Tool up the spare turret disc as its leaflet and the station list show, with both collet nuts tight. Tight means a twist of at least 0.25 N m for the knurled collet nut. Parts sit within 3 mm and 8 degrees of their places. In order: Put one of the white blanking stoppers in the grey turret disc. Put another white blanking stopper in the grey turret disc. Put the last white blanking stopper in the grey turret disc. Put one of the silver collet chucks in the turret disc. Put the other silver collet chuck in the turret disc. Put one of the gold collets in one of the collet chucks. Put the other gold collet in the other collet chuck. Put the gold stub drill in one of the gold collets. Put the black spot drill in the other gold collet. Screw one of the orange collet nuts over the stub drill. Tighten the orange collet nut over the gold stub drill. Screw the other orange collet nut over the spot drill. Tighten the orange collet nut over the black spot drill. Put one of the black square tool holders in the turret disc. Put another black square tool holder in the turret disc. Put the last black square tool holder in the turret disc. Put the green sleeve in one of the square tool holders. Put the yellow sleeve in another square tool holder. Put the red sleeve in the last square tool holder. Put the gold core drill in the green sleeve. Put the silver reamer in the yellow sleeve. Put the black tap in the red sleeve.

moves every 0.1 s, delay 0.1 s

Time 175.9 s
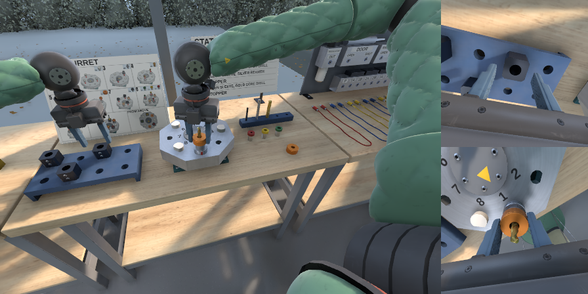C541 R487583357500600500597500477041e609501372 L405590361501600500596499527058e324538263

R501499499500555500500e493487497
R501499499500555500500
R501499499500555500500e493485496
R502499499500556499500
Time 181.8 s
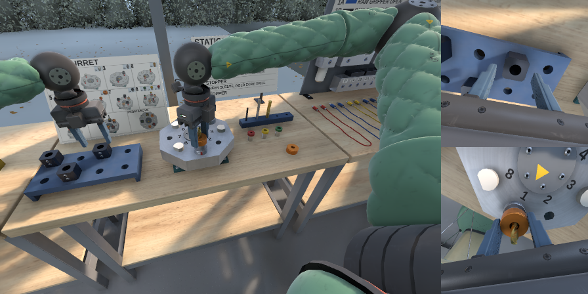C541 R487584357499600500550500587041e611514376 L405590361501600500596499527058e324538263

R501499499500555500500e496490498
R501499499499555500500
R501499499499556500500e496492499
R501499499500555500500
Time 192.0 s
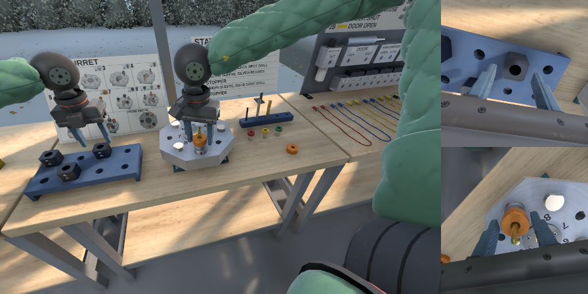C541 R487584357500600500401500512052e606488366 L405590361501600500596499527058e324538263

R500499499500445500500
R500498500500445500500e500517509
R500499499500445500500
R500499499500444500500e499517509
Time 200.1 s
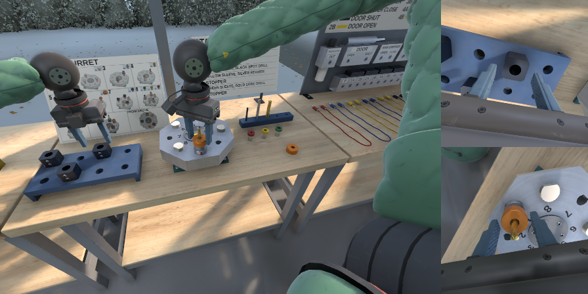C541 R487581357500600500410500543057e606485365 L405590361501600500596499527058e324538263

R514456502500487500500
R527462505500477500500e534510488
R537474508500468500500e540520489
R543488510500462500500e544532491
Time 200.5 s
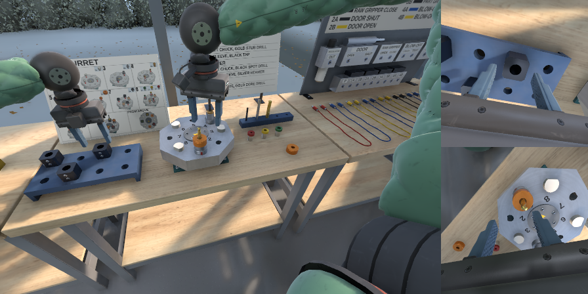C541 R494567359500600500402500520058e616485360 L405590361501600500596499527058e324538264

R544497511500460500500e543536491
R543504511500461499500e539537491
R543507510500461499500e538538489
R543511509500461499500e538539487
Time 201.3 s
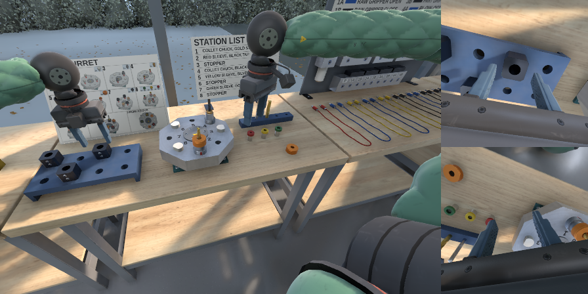C541 R529572368499600499438499421058e652516347 L405590361501600500596499527058e324538263

R542520509501461499500e527539478
R542522509500461500500e527540475
R543524510500460500500e525539473
R543525510500460499500
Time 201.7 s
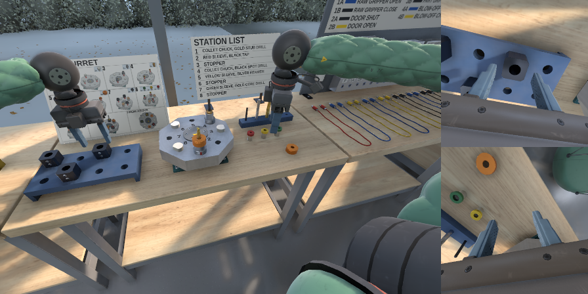C541 R546582373499600500490499401058e665534337 L405590361501600500596499527058e324538263

R541526509501462499500
R538527509501464500500
R534527508500468500500
R524522505500477499500
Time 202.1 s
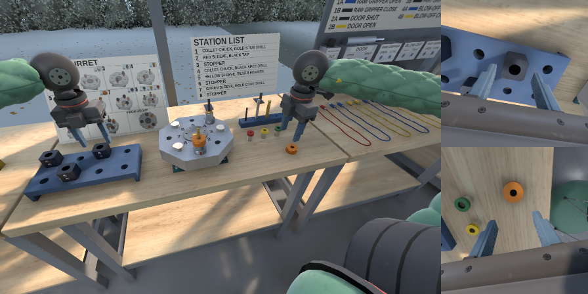C541 R563593377499600500542500409058e675551323 L404590361501600500596499527058e324538264

R514516502501486499500
R506509500501493500500
hold
R500498499
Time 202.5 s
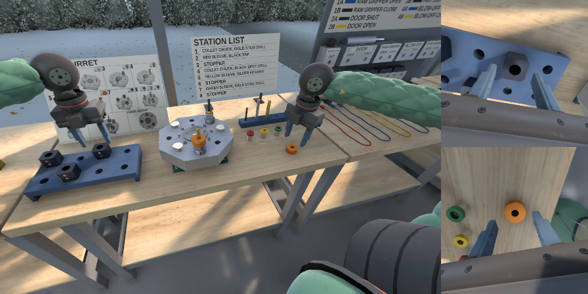C541 R568600379500600500558500418058e678557317 L404590361501600500596499527058e323538263

hold
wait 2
R499498499
R498498499
hold
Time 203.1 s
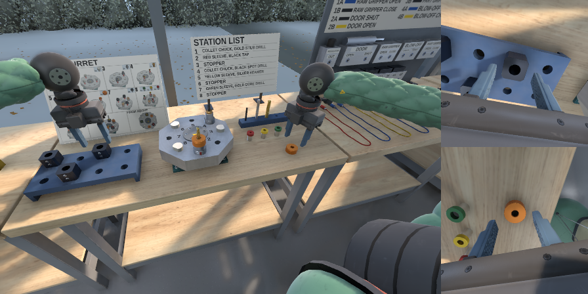C541 R568600379500600500557500418058e678557317 L404590361501600500596499527058e324538264

hold
hold
R500500498500491500500
R500501498500480500500
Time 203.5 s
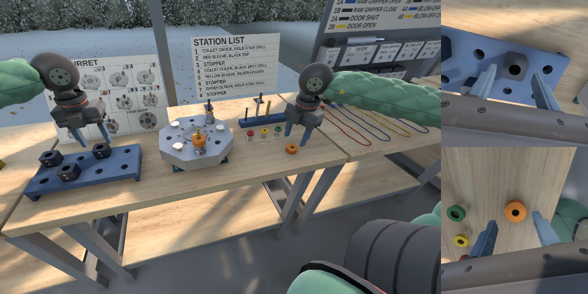C541 R568600379500600500558500418058e678557317 L404590361501600500596499527058e324538264

R500502498500470500500
R499503499500465499500
R499503499500462499500
R499503499500462500500
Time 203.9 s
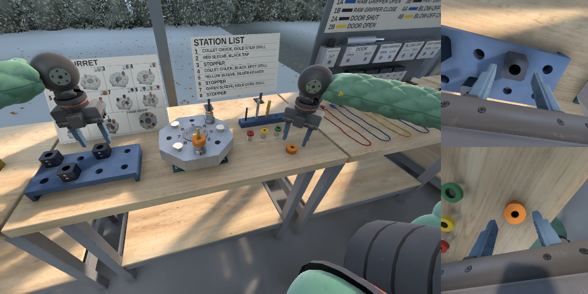C541 R568601379500600500587500451058e678556317 L404590361501600500596499527058e323538264

R500504498500462500500
R500505498500462500500
R500507498500465500500
R500509499500469500500
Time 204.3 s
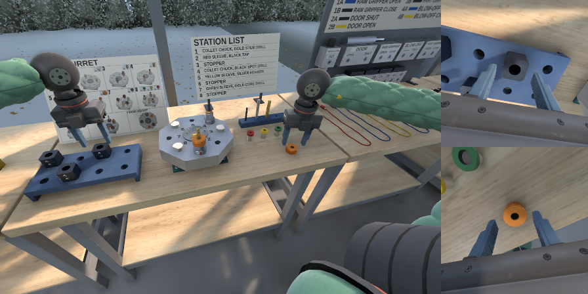C541 R568604378500600500600500502058e678556317 L404590361501600500596499527058e323538264

R500514499500480500500
R500516499
R500512498
R500504498501500500460
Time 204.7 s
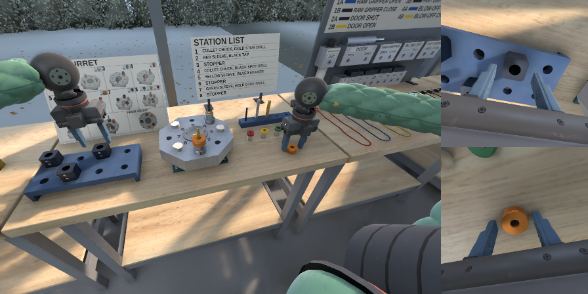C541 R568610378500600499597500526058e678556317 L404590361501600500596499527058e324538264

R499499499501500500460
R499498499500500500460
R499499499500500500460
R500498499500500500490
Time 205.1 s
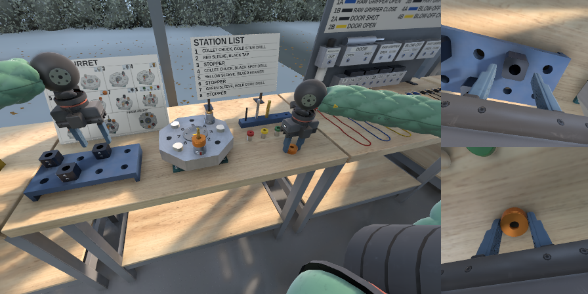C541 R568611378500600500597500526042e678556317 L404590361501600500596499527058e324538264

R500498499500500500490
R500498499500500500490
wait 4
R499496499
R498491499
R491479501500498500500
R481467504500494500500
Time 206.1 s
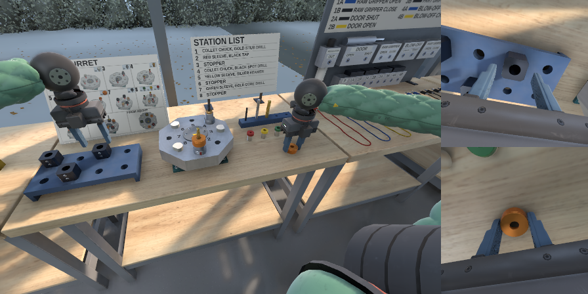C541 R568610378500600500597500526042e678556317 L404590361501600500596499527058e323538264

R469461508500490500500
R461462510500488500500
R455464511500487500500
R454467512500486500500e465459546
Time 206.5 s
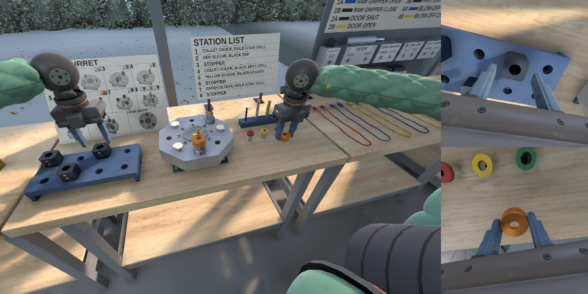C541 R557596382500600500593500537042e671547329 L404590361501600500596499527058e323538263

R453469512500485500500
R451469512501485501500
R450472511500485501500
R450474512500484500500
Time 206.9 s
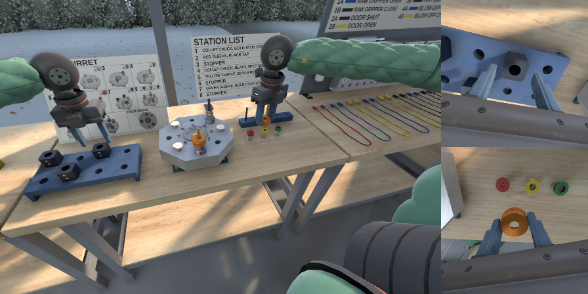C541 R538584387500600500583500555042e657531346 L404590361501600500596499527058e324538263

R449475513500484500500e452468537
R448476513501484500500e449469535
R449478513501484501500e450474531
R448481513501484501500e448478530
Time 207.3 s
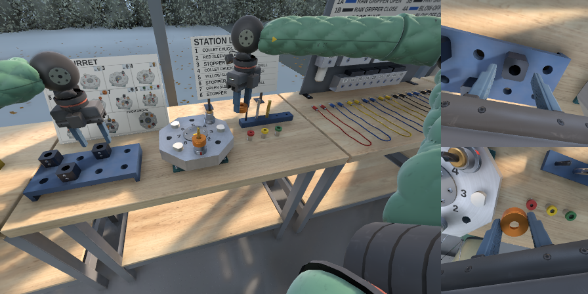C541 R517574392501600499569500573042e639519359 L405590361501600500596499527058e324538263

R451487512500485501500e450485528
R455492511500486500500e453488525
R467500508500490500500e464494519
R480507504501494500500
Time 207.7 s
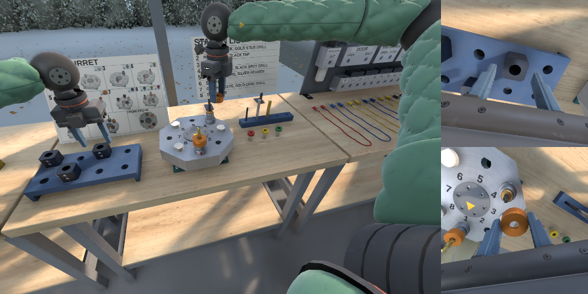C541 R497569397500600499551500586042e620511370 L405590361501600500596499527058e324538263

R492506501501497501500
R498501499
hold
hold
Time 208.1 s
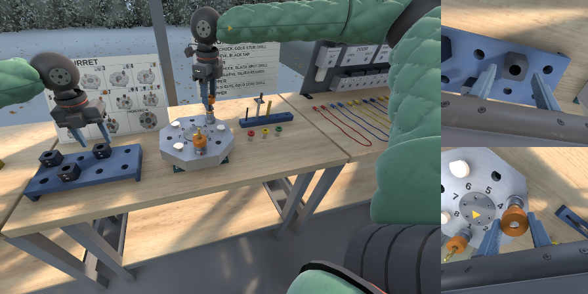C541 R492572399500600500546500589042e616511372 L405590360501600500596499527058e324538263

hold
R500499499500500499500
R501500499
R500502499
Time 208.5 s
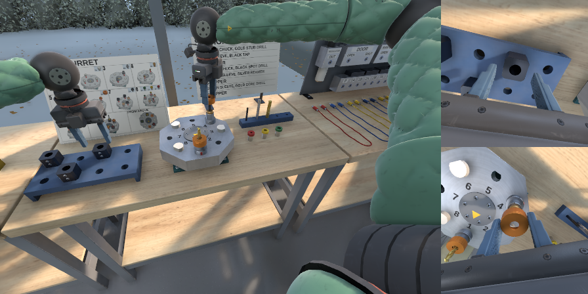C541 R492572399500600500546500589042e616511372 L405590361501600500596499527058e324538263

R500503498
R500504498
R500504499
R500504499
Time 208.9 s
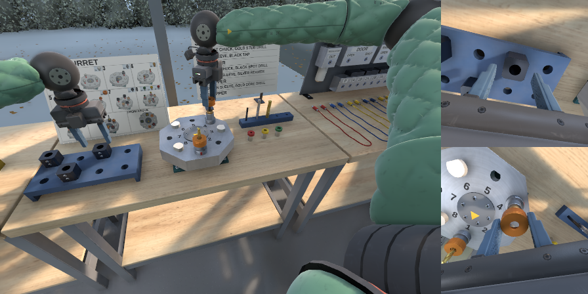C541 R492574399501600500546500589042e615511373 L405590360501600500596499527058e324538263

R500504499
R500504499
R500504499
R500504498
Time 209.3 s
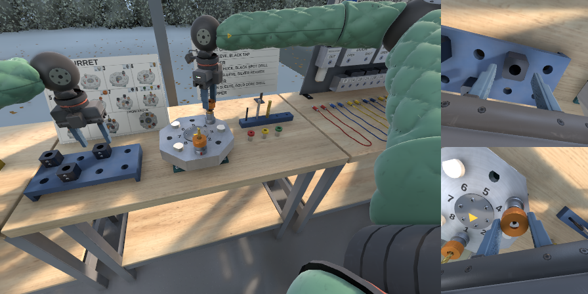C541 R492576399501600500546500589042e615513373 L405590360501600500596499527058e324538263

R500504498
R500504499
R500504499
R500504499
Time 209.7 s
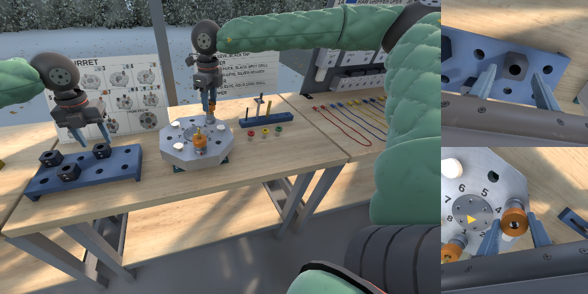C541 R492579399501600500546500589042e615514373 L405590360501600500596499527058e324538263

R500504499
R500504499e494501503
R500504498
R499504498
